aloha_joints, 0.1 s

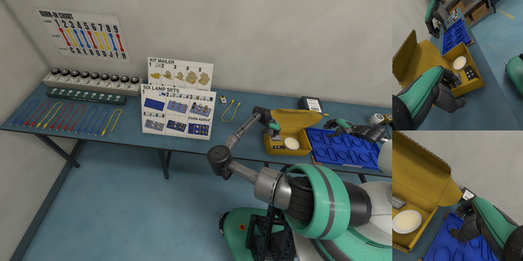R joints 46 61 -56 119 36 -56 58, 509 -177 958, 15 15 -98, 98 8 16, 35, tips 15 22 124, 21 72 125, 4 72 125, -13 73 121, -27 74 109. L joints 48 51 -53 100 87 -65 -43, 462 144 917, 0 0 -100, -23 97 0, 35, tips 15 -21 124, 20 -71 125, 4 -71 125, -13 -72 121, -27 -74 109. Torso joints 316. Base. Camera -142 527 1746, 58 2 -82, 10 -99 5
[0.829, 0.893, -0.917, 1.745, 1.527, -1.129, -0.742, 0.37, 0.015, -0.021, 0.124, 0.020, -0.071, 0.125, 0.004, -0.071, 0.125, -0.013, -0.072, 0.121, -0.027, -0.074, 0.109, 0.808, 1.071, -0.984, 2.069, 0.620, -0.976, 1.007, 0.37, 0.015, 0.022, 0.124, 0.021, 0.072, 0.125, 0.004, 0.072, 0.125, -0.013, 0.073, 0.121, -0.027, 0.074, 0.109, 0.316, 0.000, 0.000, 0.000]

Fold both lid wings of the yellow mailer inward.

[0.802, 0.955, -0.897, 1.809, 1.470, -1.068, -0.576, 0.37, 0.015, -0.021, 0.124, 0.020, -0.072, 0.125, 0.004, -0.071, 0.125, -0.013, -0.072, 0.121, -0.027, -0.074, 0.109, 0.842, 1.071, -0.979, 2.006, 0.767, -0.976, 0.913, 0.36, 0.015, 0.022, 0.124, 0.021, 0.072, 0.125, 0.004, 0.072, 0.125, -0.013, 0.073, 0.121, -0.027, 0.074, 0.109, 0.316, 0.000, 0.000, 0.000]
